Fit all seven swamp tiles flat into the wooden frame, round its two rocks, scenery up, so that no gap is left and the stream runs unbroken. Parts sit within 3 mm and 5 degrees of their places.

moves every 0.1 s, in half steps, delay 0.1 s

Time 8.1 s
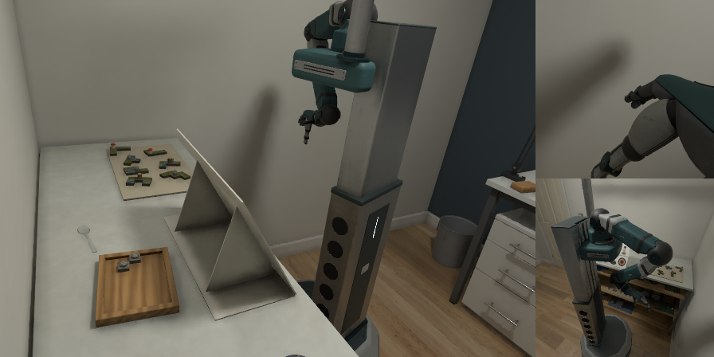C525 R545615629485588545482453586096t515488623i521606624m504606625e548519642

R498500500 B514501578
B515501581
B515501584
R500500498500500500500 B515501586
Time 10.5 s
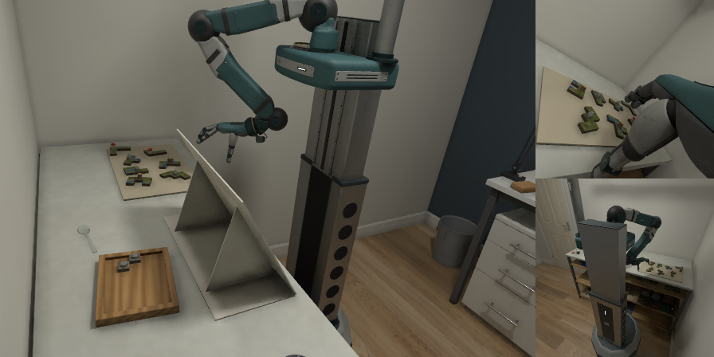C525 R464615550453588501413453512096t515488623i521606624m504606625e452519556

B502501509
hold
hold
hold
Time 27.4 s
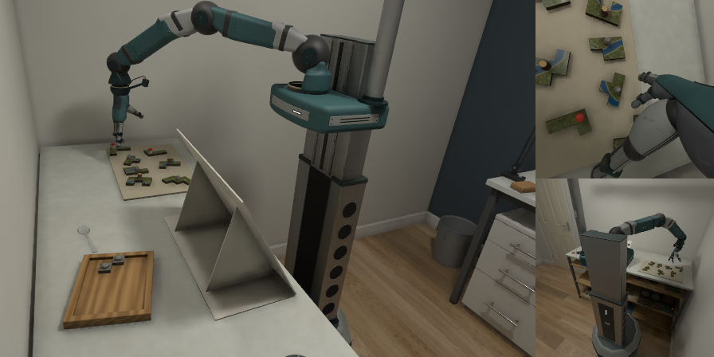C525 R383616587523580556470560426096t515488623i527644597m504607625e452513565

R500532500e502534500
R500520500e502524500
hold
hold
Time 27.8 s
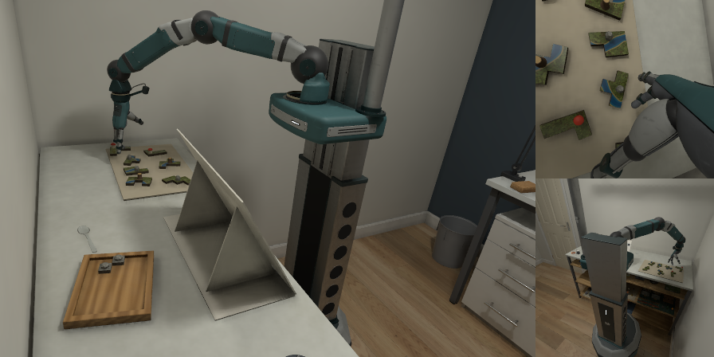C525 R383621587523580556470560426096t515488623i527644597m504607625e453520565

hold
hold
hold
R502508500500498500500
R502518500
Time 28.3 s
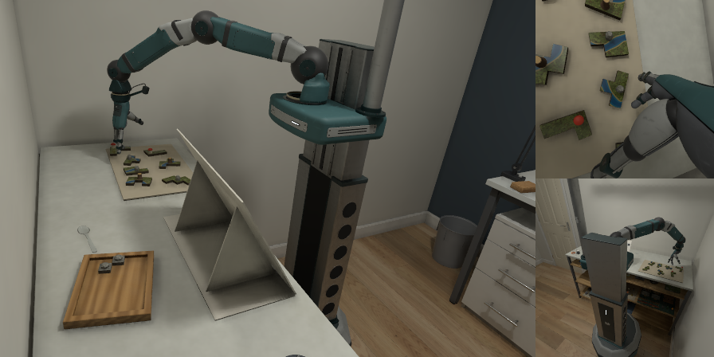C525 R383621587523580556470560426096t515488623i527644597m504607625e453520565

R504534501500498500500
R502542502500496500500
R504536501500494500500
R504524499500490500500
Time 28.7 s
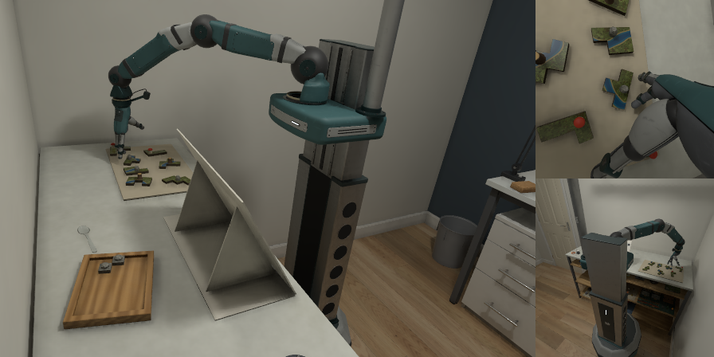C525 R383627587522580556472560425096t515488623i527644597m504607625e452523565

R506512497500476500500
R508504497500458500500
R508500497500442500500
R508498497500438500500
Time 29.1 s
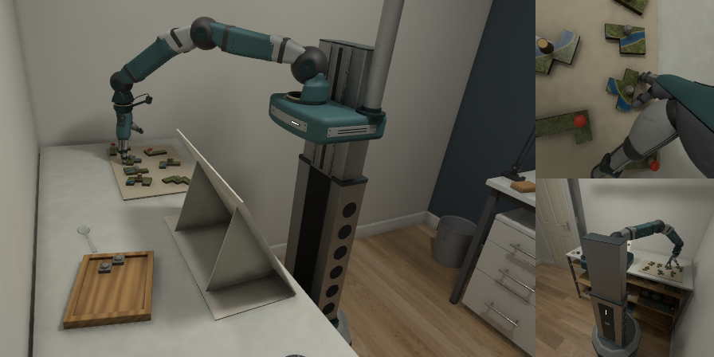C525 R384630587512580559485560422096t515488623i527644597m504607625e452523565

R506498497500448500500
R504498497500464500500
R502500498500482500500
hold
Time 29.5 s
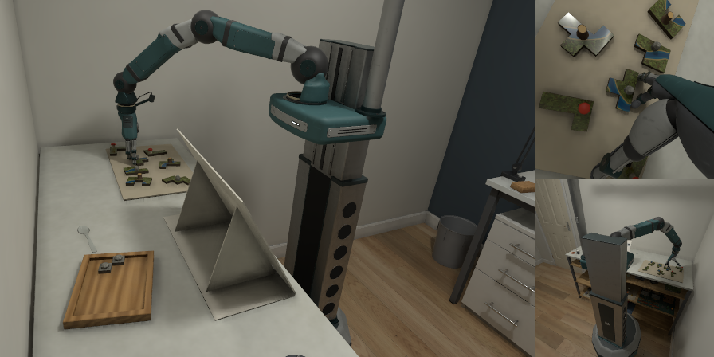C525 R384630587491580560511560421096t515488623i527644597m504607625e453519564

hold
hold
R500494498
R500484500
R503470506
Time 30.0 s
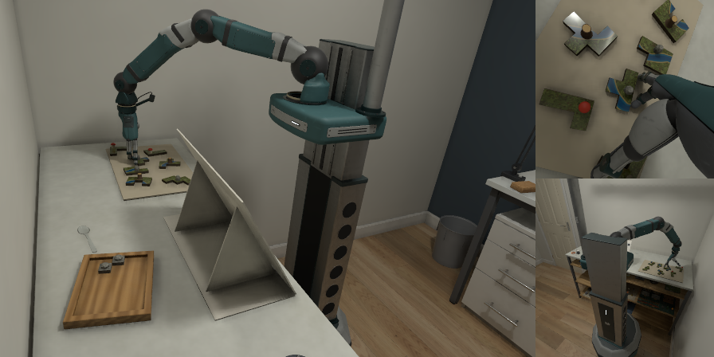C525 R384630586489580559515560422096t515488623i527644597m504607625e453519564

R510462521500502500500
R529468550500506500500
R547480581500508500500
R560490605500510500500
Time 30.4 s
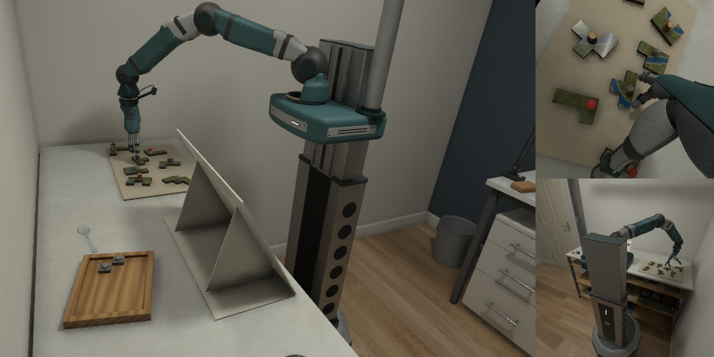C525 R387623591489580559514560421096t515488623i527644597m504607625e455512566

R563496612500512500500
R553500590500510500500
R535500559500506500500
R517500527
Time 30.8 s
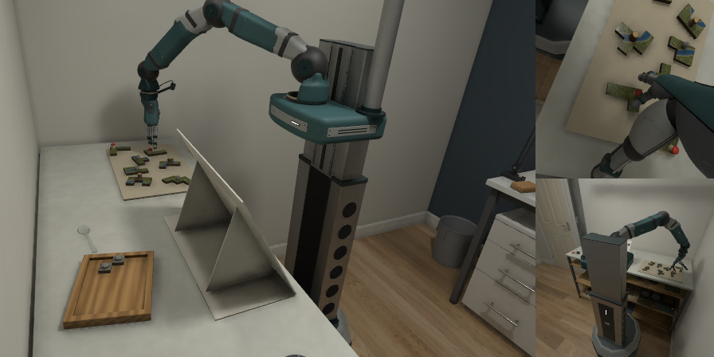C525 R399622612493580560508560421096t515488623i527644597m504607625e460507577

hold
hold
hold
R500506498
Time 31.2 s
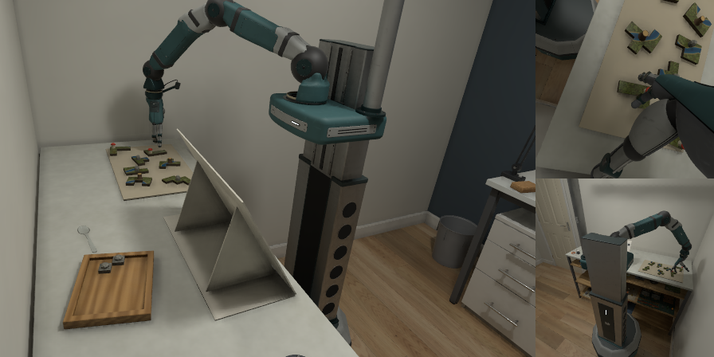C525 R401622615494580560507560421096t515488623i527644597m504607625e461507579

R500516498
R500528498
R500534500500502500500
R506528499500510500500
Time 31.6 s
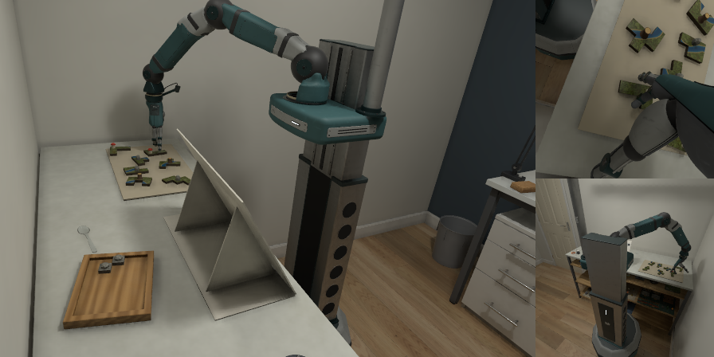C525 R401625615494580560507560421096t515488623i527644597m504607625e461509579

R512520500500522500500
R522508498500542500500
R530502495500558500500
R535498490500568500500
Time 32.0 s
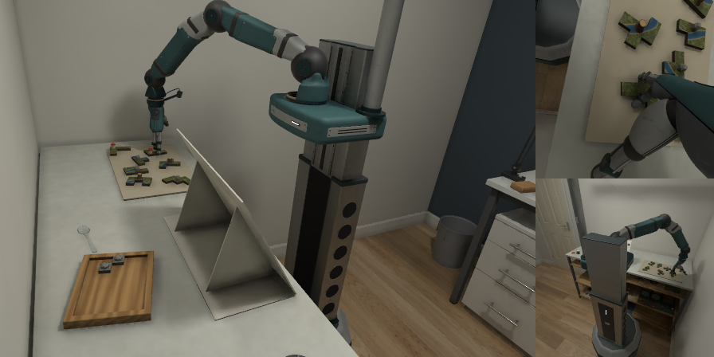C525 R405630615507580560490560421096t515488623i527644597m504607625e460511580

R536500483500570500500
R533498478500570500500
R531498472500570498500
R527498469500570500500
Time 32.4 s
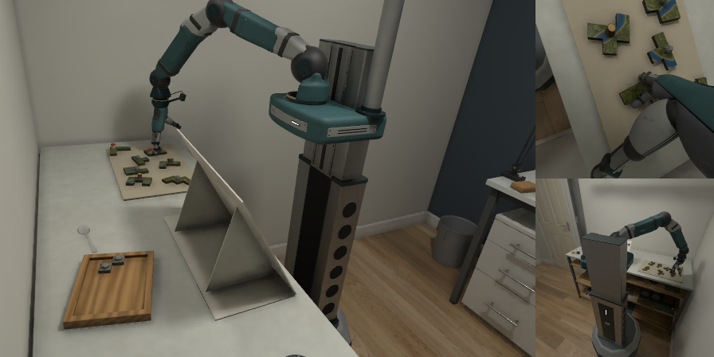C525 R413629610534580549454560435096t515488623i527644597m504607625e461508580

R524498463500570500500
R519498462500570500500
R515500461500568498500
R509502462500568498500
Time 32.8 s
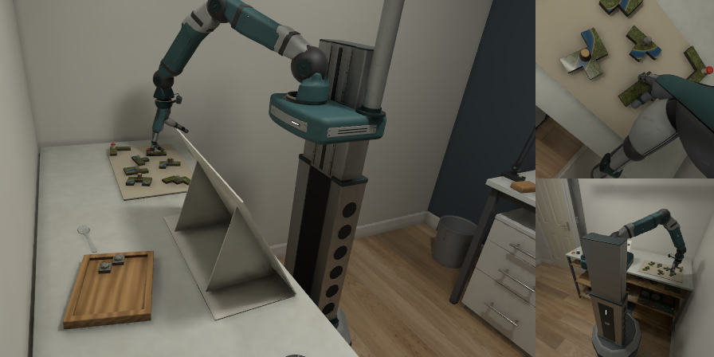C525 R418629602554580527428560464096t515488623i527644597m504607625e463504579

R503500461500568500500
R497500462500568500500i499500498m501500500
R493502463500566500500i499502496
R487502464500566500500i499501498
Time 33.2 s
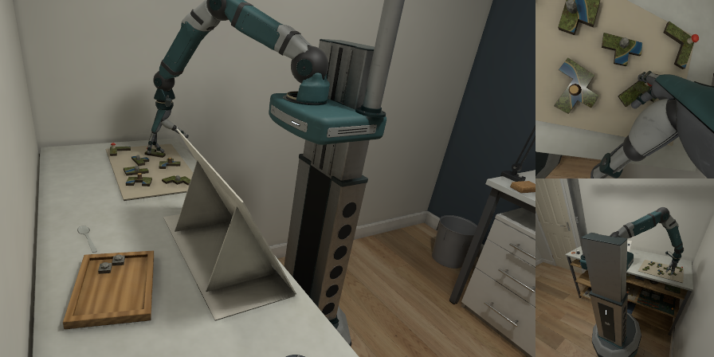C525 R418629593560580499420560501096t515488623i527643596m504607625e463502577

R486500466500566500500i500500501
R482500469500566500500
R480500469500566500500
R474500470500566500500i500498503
